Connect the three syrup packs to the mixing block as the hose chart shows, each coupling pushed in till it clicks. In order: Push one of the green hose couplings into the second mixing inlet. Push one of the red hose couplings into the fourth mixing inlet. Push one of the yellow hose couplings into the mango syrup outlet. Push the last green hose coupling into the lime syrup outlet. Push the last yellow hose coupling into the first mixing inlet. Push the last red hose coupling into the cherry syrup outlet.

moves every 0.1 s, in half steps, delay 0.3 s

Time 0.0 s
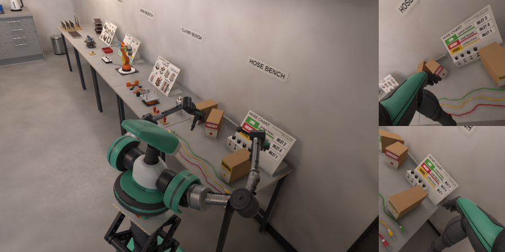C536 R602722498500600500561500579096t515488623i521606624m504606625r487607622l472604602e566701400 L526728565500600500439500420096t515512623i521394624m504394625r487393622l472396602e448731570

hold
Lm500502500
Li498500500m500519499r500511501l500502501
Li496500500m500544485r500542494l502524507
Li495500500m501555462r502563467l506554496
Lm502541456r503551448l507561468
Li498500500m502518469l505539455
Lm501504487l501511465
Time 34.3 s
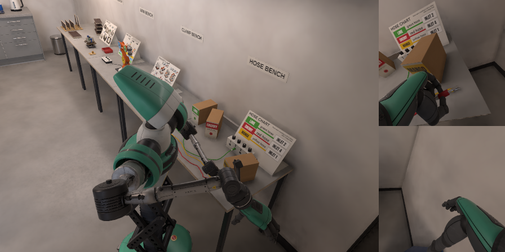C536 R562676359500600501597500475096t515488623i521606624m504606625r487607622l472604602e455648359 L568791500513598483437495423002t518466606i518443608m506455563r490457556l478459551e512742567

L501448566481466512500
L505450576482466509500
L508454583481468507500e470460555
L509458587481468507500e475438566
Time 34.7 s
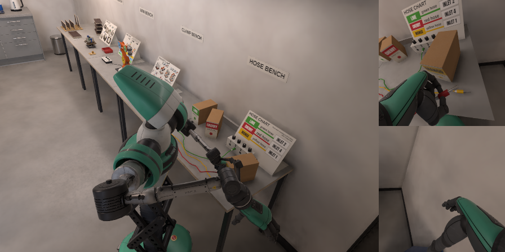C536 R562676359500600501597500475096t515488623i521606624m504606625r487607622l472604602e455648359 L566778508509596473457479412002t518466606i518443608m506455563r490457556l478459551e509739573

L514466587481466507500e476424570
L517474586483466505500e470432555
L523492583484466502500e461466531
L529510581486464502500
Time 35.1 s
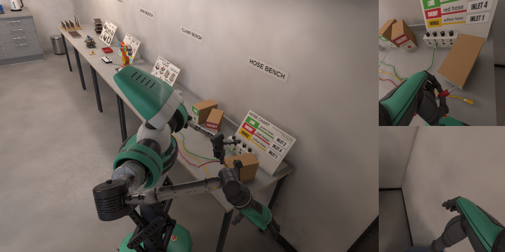C536 R562676359500600501597500475096t515488623i521606624m504606625r487607622l472604602e455648359 L567769525511592462481464409002t518466606i518443608m506455563r490457556l478459551e503730584

L534532579489464500500
L541548574495464498500
L545558568497466497500
L547562563497466497500
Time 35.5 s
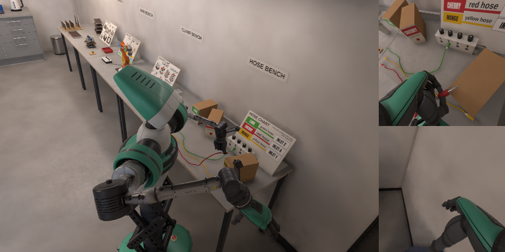C536 R562676359500600501597500475096t515488623i521606624m504606625r487607622l472604602e455648359 L572766542520587454505452412002t518466606i518443608m506455563r490457556l478459551e496722592

L550566555497466497500
L553572546499468498500
L556576531499470498500
L559576517499472498500
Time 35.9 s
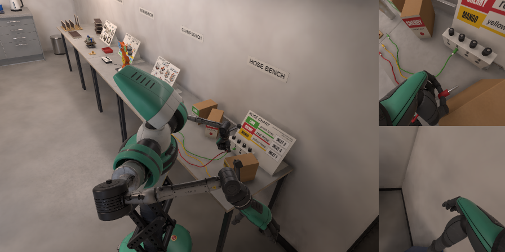C536 R562676359500600500597500475096t515488623i521606624m504606625r487607622l472604602e455648359 L581778557532584457525448418002t518466606i518443608m506455563r490457556l478459551e494727589

L558572505500474500500
L555566497500478500500t501485492i504517489
L543554495502484499500
L532538494502488499500
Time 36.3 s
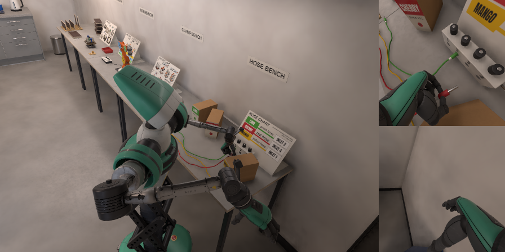C536 R562676359500600500597500475096t515488623i521606624m504606625r487607622l472604602e455648359 L593793565542583463542446427002t518466606i518443608m506455563r490457556l478459551e501734582

L517518495
hold
hold
hold
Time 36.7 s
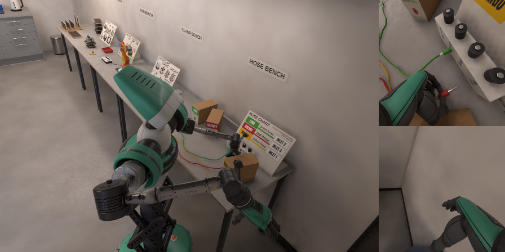C536 R562676359500600500597500475096t515488623i521606624m504606625r487607622l472604602e455648359 L603805565546583468552446433002t518466606i518443608m506455563r490457556l478459551e510739573

L509500507502502499500
L519502514501504497500
L522502517501504497500
L521502515503504497500
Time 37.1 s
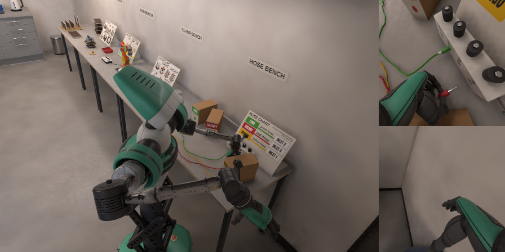C536 R562676359500600500597500475096t515488623i521606624m504606625r487607622l472604602e455648359 L603806564546583469552447433002t518466606i518443608m506455563r490457556l478459551e511739572

L519500514
L513500512
L510500509
L509500505
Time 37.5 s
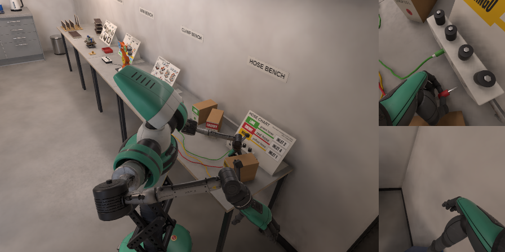C536 R562676359500600500597500475096t515488623i521606624m504606625r487607622l472604602e455648359 L608806568547583469549447431002t518466606i518443608m506455563r490457556l478459551e514738571

L509498505
L509498507
hold
L503500501
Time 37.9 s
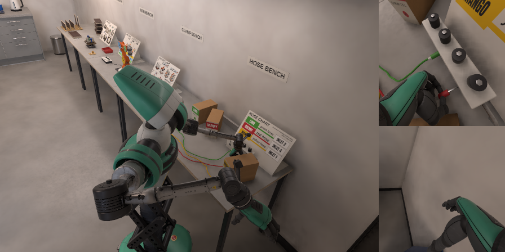C536 R562676359500600500597500475096t515488623i521606624m504606625r487607622l472604602e455648359 L610806570547583469549447431002t518466606i518443608m506455563r490457556l478459551e516738570

hold
hold
hold
L506500504
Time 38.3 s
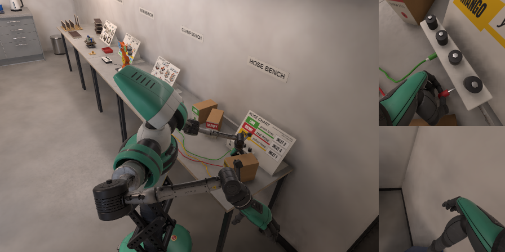C536 R562676359500600500597500475096t515488623i521606624m504606625r487607622l472604602e455648359 L611806570547583469549447431002t518466606i518443608m506455563r490457556l478459551e518737570

L512498508
L517498510
L519498514
L519500514
L521498515
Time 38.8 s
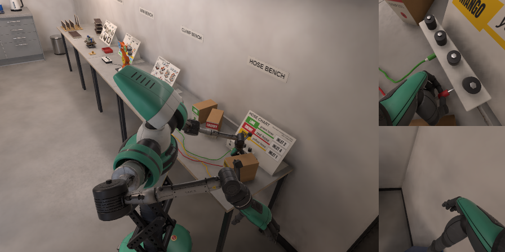C536 R562676359500600500597500475096t515488623i521606624m504606625r487607622l472604602e455648359 L612806571547583469549447431002t518466606i518443608m506455563r490457556l478459551e519737569

L524498516
L525498518
L521498515
L518498512
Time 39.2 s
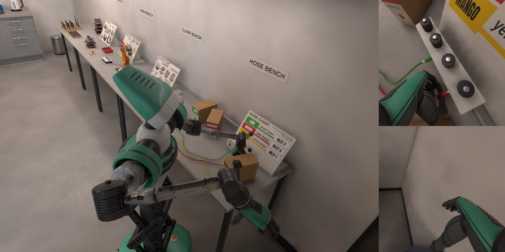C536 R561676359500600501597500475096t515488623i521606624m504606625r487607622l472604602e455648359 L614806573546583469549447431002t516466606i518443608m506455563r490457556l478459551e522736567

L515498511
hold
hold
hold
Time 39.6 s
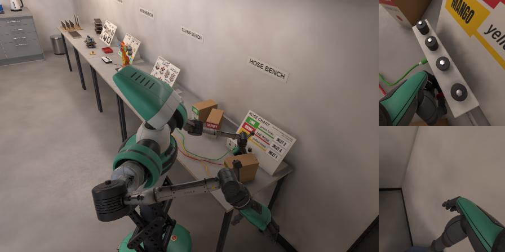C536 R561676359500600501597500475096t515488623i521606624m504606625r487607622l472604602e455648359 L617806574546583469549447431001t514466606i518443609m506455563r490457556l478459551e524735566

L503498503
L494498496t504489494i503513492
Lt501496498i501505498
L500498500t498500500i500499500
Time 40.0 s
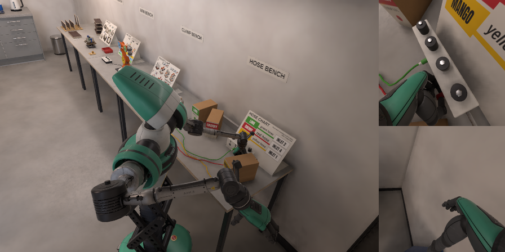C536 R561676359500600501597500475096t515488623i521606624m504606625r487607622l472604602e455648359 L617806574547583469549447431001t514466606i518443609m506455563r490457556l478459551e524735566

L496492501t499501500i500499500
L491484504t499503500i500499499
L487476505i500499499
L483472507500502500500t500506500i499493499m500500502r500501501l500501501
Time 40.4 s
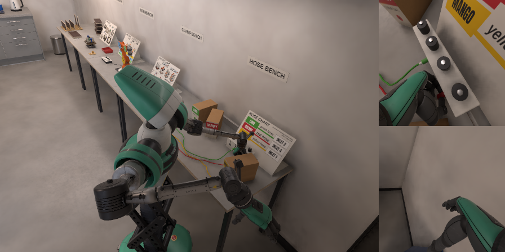C536 R562676360500600500597500475096t515488623i521606624m504606625r487607622l472604602e455648359 L617806574547583469549447431002t515466606i518442609m506455563r490457556l478459551e523736567

L478474505503508501500t502503500i499494500m500501506r500501502l501502503
L474478500505516502500t503500500i500497500r500502506l500502505
L464476495508524503500t503501500i500497499m500500506r500501504
L455472495510530504500m500500506l500500502e460480544
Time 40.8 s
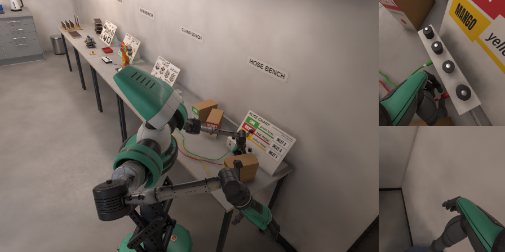C536 R562676359500600501597500475096t515488623i521606624m504606625r487607622l472604602e455648359 L614802575547583469549447431008t514470606i518439608m506455563r490457556l478459551e519736570

L448470493513534506500t501502500r500502503l501500502
L447472491513536506500m500500503r500502503
L448478489512536504500r500501503
L447480487512536504500r500500502l500500502
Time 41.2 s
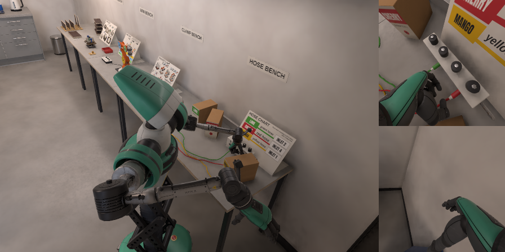C536 R562676359500600501597500475096t515488623i521606624m504606625r487607622l472604602e455648359 L606796574540586467538452421012t517472606i518433607m506456571r490459561l478461556e512733578

L445484481514534503500
L446488479515534500500r500499501l500500502
L446494474514534498500r500499501
L446496472514534498500
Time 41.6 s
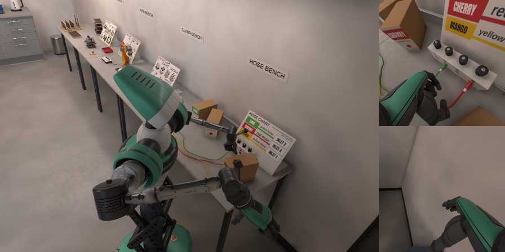C536 R562676359500600501597500475096t515488623i521606624m504606625r487607622l472604602e455648359 L595792572529590467517461409013t517473606i517433607m506456574r490461564l479461558e503727587

L445498470514534498500
L445500470514534498500e474464521
L444502469514534498500e477466518
L445502466516534498500e480470515
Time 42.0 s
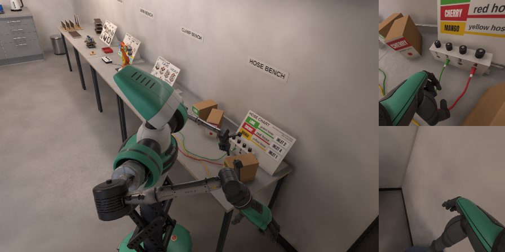C536 R562676359500600501597500475096t515488623i521606624m504606625r487607622l472604602e455648359 L583790567522593471493472404013t517473606i517433607m506456574r490460566l479461560e495721593

L446504462516534496500e483476511
L448504456514534497500
L451506449513534495500
L456508440515534494500
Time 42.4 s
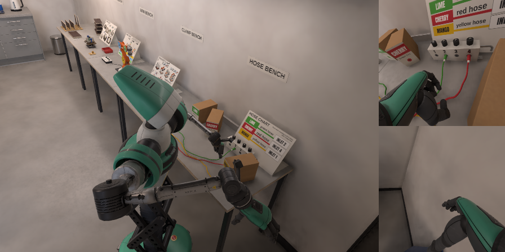C536 R562676359500600500597500475096t515488623i521606624m504606625r487607622l472604602e455648359 L571790560517596477469483406013t517473606i517433607m506456574r490460566l479461560e490714596

L460514428514534492500
L467516418512534493500
L474520409510532492500
L482524402510532492500
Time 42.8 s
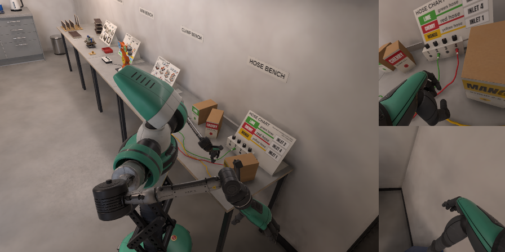C536 R562676359500600500597500475096t515488623i521606624m504606625r487607622l472604602e455648359 L561792550516597484446495416013t517473606i517433607m506456574r490460566l479461560e488712597

L502526398507528491500
L522528400506524493500e510582433
L542528406504518494500e525576427
L556530415502514495500e533566426
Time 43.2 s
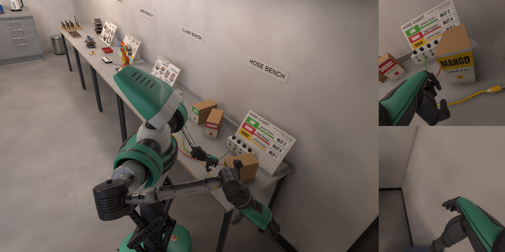C536 R562676359500600500597500475096t515488623i521606624m504606625r487607622l472604602e455648359 L555796532518598488428505431013t517473606i517433607m506456574r490460566l479461560e486725590

L565532437501510497500e535550436
L567530458e535534449
L556524479500502500500
L541518494
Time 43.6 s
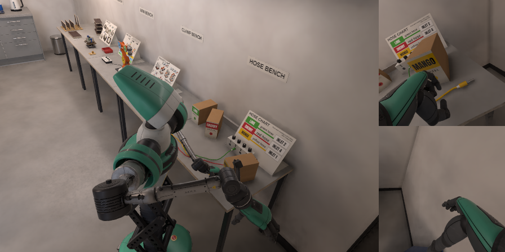C536 R562676359500600500597500475096t515488623i521606624m504606625r487607622l472604602e455648359 L564802510521597490419512443013t517473606i517433607m506456574r490460566l479461560e492744572

L522510502
L508502503497500499500
hold
L498500501
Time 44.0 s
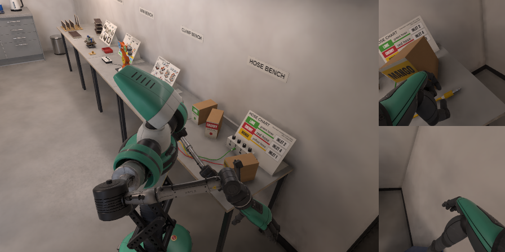C536 R562676359500600500597500475096t515488623i521606624m504606625r487607622l472604602e455648359 L574807505521597490418512445013t517473606i517433607m506456574r490460566l479461560e497747567

hold
hold
L504514505
L509528507
L510530504
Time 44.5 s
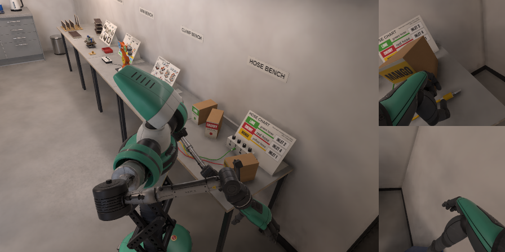C536 R562676359500600500597500475096t515488623i521606624m504606625r487607622l472604602e455648359 L575807506522597489418512444013t517473606i517433607m506456574r490460566l479461560e497747567

L506526500
L504524499
L502520499
L500512500
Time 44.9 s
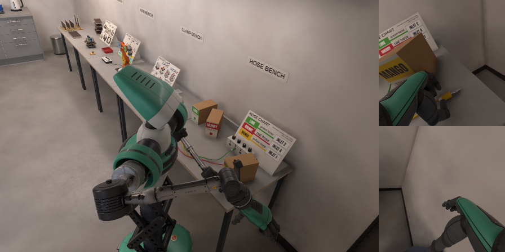C536 R562676359500600500597500475096t515488623i521606624m504606625r487607622l472604602e455648359 L577812507521597489418512444013t517473606i517433607m506456574r490460566l479461560e497748566

L500504500
hold
Lt500498501i500502501
Lt500496501i500504501
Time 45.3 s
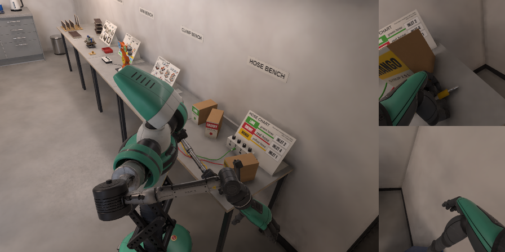C536 R562676359500600500597500475096t515488623i521606624m504606625r487607622l472604602e455648359 L577816506522597489418512444013t517473606i517433607m506456574r490460566l479461560e497749564

Li500505500
Li501505500
Lt500498500i501505500
Li501505500
Lt500498500i500505500
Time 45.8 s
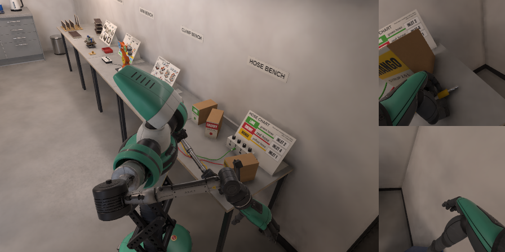C536 R562676359500600500597500475096t515488623i521606624m504606625r487607622l472604602e455648359 L577816506521597489418512444008t518469606i518436608m506456574r490460566l479461560e497749564

Lt500502500i500501499
Lt500495497i501506496m500500499r500500499l500500498
Lt501489494i502511493m500500497r500500497l501500497
Lt502484492i503514491
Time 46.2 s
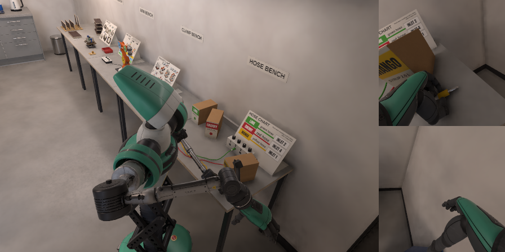C536 R562676359500600500597500475096t515488623i521606624m504606625r487607622l472604602e455648359 L577816506521597489418512444004t518468606i518441609m506456574r490460566l479461560e497749564

Lm500500497r500500497l501499497
L500498500t501485493i503515492m500500497r500500497
L500490500t500489495i502512494m500500497l500500498
L500480500t500494498i501508497m500500497r500500497l500500498
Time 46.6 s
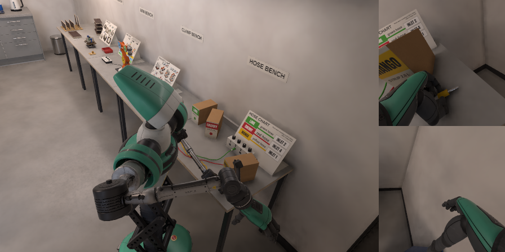C536 R562676359500600500597500475096t515488623i521606624m504606625r487607622l472604602e455648359 L577816506521597489418512444002t518466605i518442607m507456571r490460563l479461557e497749564

L498468501m500500497l500500498
L498462501m500500497r500499497l500499498
L500474500m500500497l500499498
L500490500e509494505
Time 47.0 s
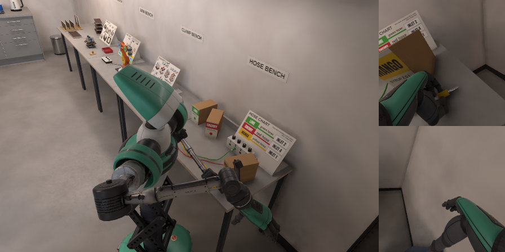C536 R562676359500600500597500475096t515488623i521606624m504606625r487607622l472604602e455648359 L577813506522597489418512444002t518466606i518442608m507456567r490460560l479460554e497748565

Lm500499498r499499498l500499498e508496503
hold
hold
Lr500498499
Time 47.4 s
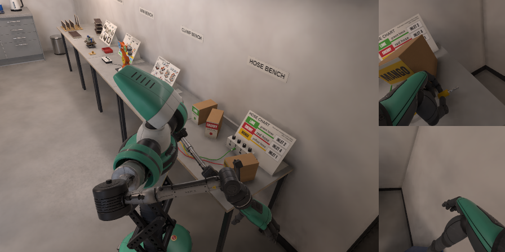C536 R562676359500600500597500475096t515488623i521606624m504606625r487607622l472604602e455648359 L577809506522597489418512444002t518466606i518442608m507456564r490459558l478459552e497747566

L491496493500498500500
L477494479498494501500
L458494476495486504500
L446496485493476505500
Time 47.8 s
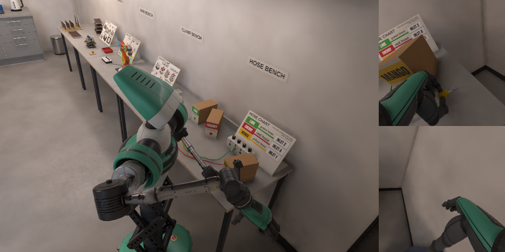C536 R562676359500600500597500475096t515488623i521606624m504606625r487607622l472604602e455648359 L577809506522597489418512444002t518466606i518442608m507455563r490457556l478458551e498747566

L444498501491470504500
L452502519489466504500t501492496i502509495
L462504535487464505500t501491495i502510494
L471506540487464505500t501490495i502511494
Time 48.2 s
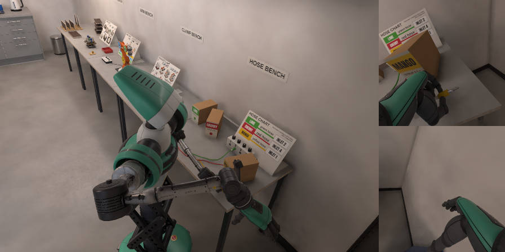C536 R562676359500600501597500475096t515488623i521606624m504606625r487607622l472604602e455648359 L568808502521597488425508434002t518466606i518442608m507455563r490457556l478458551e493750563

L475504540489466504500e475496508
L482502540490466506500e481496506
L486500536490466506500t501494497i502507496e481498501
L489500532487464505500e481502495
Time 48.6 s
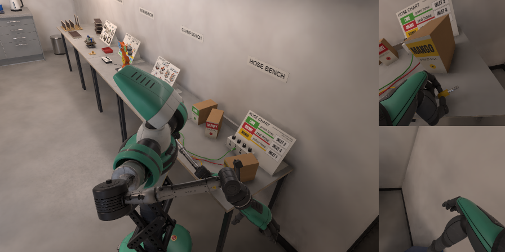C536 R562676359500600500597500475096t515488623i521606624m504606625r487607622l472604602e455648359 L560809509521596484444498417002t518466606i518442608m507455563r490457556l478458551e485750563

L492498529489464504500
L495496526489466504500
L496496521489466504500
L497496519487466505500
